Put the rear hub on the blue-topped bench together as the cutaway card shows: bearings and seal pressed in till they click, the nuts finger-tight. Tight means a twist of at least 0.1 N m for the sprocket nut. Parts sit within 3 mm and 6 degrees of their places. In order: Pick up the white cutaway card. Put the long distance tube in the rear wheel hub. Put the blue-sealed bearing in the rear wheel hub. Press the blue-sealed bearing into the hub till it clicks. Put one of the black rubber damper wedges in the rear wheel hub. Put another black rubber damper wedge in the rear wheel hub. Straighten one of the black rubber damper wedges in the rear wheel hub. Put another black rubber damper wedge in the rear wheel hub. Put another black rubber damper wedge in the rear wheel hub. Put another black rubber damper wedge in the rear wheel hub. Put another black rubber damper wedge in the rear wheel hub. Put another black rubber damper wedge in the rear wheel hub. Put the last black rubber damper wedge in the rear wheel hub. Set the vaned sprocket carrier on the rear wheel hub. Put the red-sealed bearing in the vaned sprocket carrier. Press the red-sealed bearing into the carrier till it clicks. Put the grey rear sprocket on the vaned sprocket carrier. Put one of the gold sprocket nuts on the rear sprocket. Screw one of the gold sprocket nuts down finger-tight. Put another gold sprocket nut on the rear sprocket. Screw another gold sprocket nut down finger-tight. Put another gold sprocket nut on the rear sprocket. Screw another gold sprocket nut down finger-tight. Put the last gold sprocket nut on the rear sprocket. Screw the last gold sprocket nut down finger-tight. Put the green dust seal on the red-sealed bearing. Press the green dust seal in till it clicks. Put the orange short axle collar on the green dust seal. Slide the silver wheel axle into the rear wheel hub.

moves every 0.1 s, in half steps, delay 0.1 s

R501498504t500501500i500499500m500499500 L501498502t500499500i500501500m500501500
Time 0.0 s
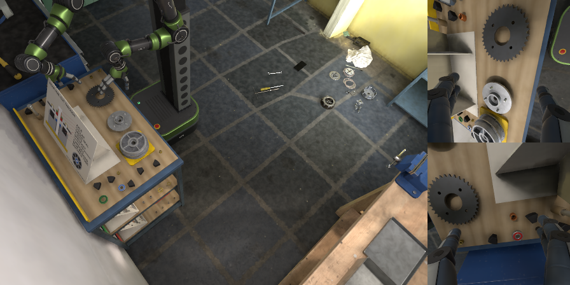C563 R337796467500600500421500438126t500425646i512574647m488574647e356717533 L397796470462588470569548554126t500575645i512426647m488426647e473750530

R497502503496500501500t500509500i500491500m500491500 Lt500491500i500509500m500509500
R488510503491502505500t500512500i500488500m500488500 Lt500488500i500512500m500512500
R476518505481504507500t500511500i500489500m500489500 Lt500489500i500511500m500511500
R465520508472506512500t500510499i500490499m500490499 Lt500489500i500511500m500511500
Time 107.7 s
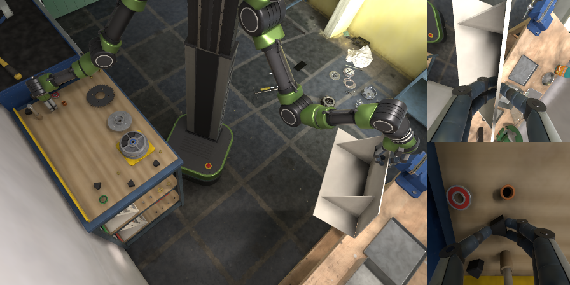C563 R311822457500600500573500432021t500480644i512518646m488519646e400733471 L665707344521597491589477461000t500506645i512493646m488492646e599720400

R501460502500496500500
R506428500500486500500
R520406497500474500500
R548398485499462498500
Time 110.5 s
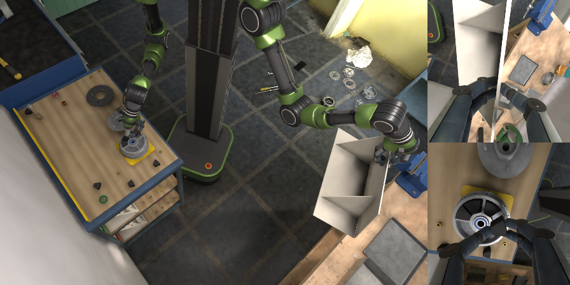C563 R431799412501600503552497586021t500480644i512518646m488519646e453747511 L665707344521597491589477461000t500506645i512493646m488492646e599720400

R499500502
hold
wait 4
R497510503
R495520505500498500500
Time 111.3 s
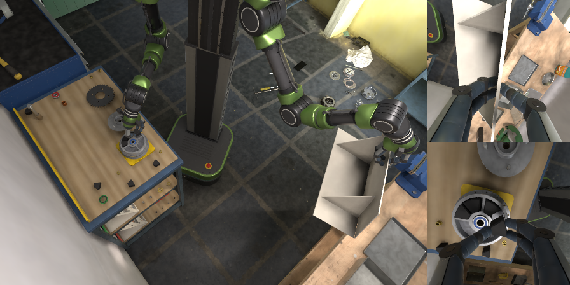C563 R432799412502600502551497586021t500480644i512518646m488519646e453747511 L665707344521597491589477461000t500506645i512493646m488492646e599720400

R495526505
R497526505
R499520502
R501518502
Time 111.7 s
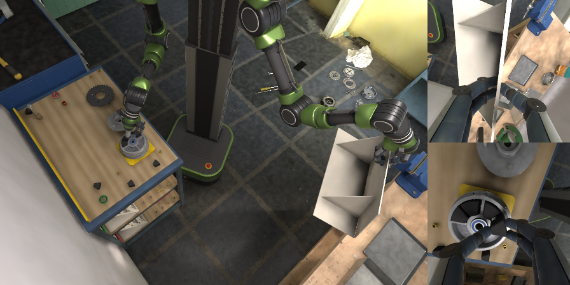C563 R431803412502600503551497586021t500480644i512518646m488519646e454747511 L665707344521597491589477461000t500506645i512493646m488492646e599720400

hold
hold
hold
R499500502
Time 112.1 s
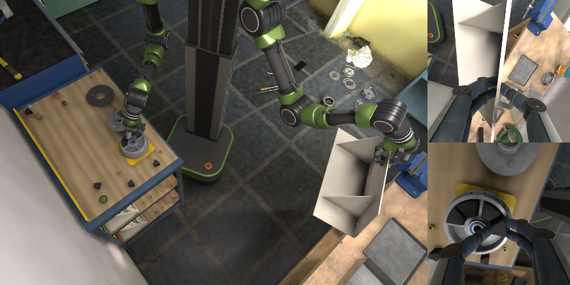C563 R431806412501600502551497586021t500480644i512518646m488519646e454747511 L665707344521597491589477461000t500506645i512493646m488492646e599720400

hold
Rt500508498i500493498m500493498
Rt500503499i500498499m500497499
Rt500499500i500501500m500501500
Rt500498500i500502500m500502500
Rt500497500i500503500m500503500
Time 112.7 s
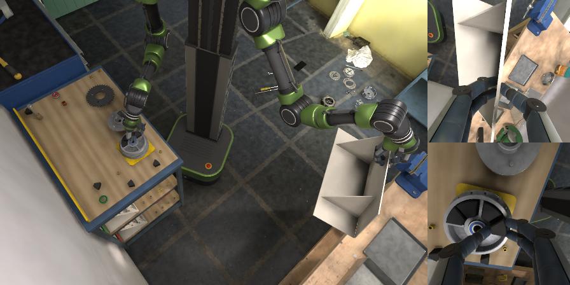C563 R431806412501600502551497586025t500478645i512520646m488520647e454747511 L665707344521597491589477461000t500506645i512493646m488492646e599720400

Rt500496500i500504500m500504500
Rt500494500i500507500m500507500
hold
hold
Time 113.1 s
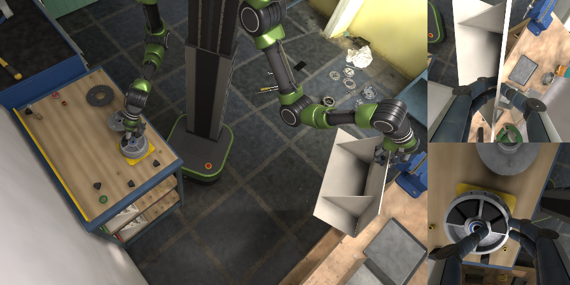C563 R431806412501600502551497586036t500473645i512526646m488526647e454747511 L665707344521597491589477461000t500506645i512493646m488492646e599720400

hold
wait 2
R499492502500506500500m500499500
R499484502498516501500t500504499i500496499m500496499 Li500520489m500521488
R499480502498532501500t500500501i500499500m500499500
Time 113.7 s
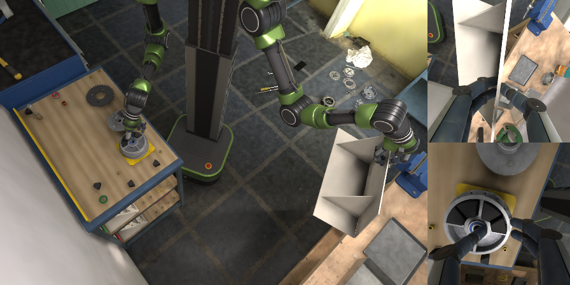C563 R431805412502600503552497585039t500472645i512527646m488527647e453747511 L665707344521597491589477461000t500506645i512493646m488492646e599720400

R499482502500548500500t500505499i500496499m500496499
R496484501500564500500t500501501i500499501m500499501
R496484501500572500500t500503500i500498500m500497500
R494484500500576500500t500499501i500500501m500500501
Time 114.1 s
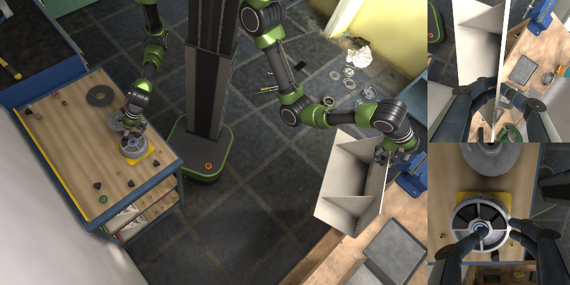C563 R431802412502600502576497565032t500475645i512524646m488525646e452747508 L665707344521597491589477461000t500506645i512493646m488492646e599720400

R494484500500576500500
R492486500500578500500t500499500m500501500
R492488500501578502500
R492490500501578502500
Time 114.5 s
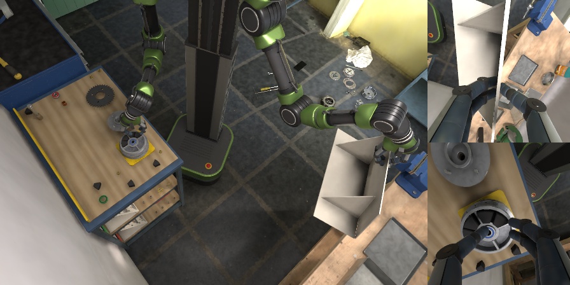C563 R430800411503600500597498523033t500474645i512524647m488524647e450749501 L665707344521597491589477461000t500506645i512493646m488492646e599720400

R491490498501576502500
R489490499500576500500
R487492499498576501500
R487494499487572499500
